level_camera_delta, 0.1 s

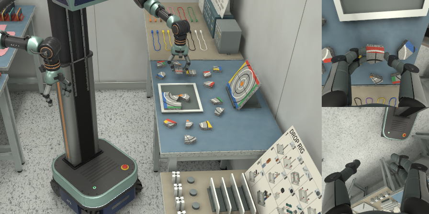R -396 946 1344, 1 100 1, 54 -2 84, 70, tips 0 -44 146, 12 43 147, -12 43 147. L 133 1053 1800, 2 100 0, -100 2 2, 37, tips 0 27 146, 12 -26 147, -12 -26 147. Base. Camera 1111, 2 59 81, 100 -4 0

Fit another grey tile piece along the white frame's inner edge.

R500500499500500500501t500500500i500500500m500500500 L516498456500454500485t500488497i500509498m500509498 B500500500
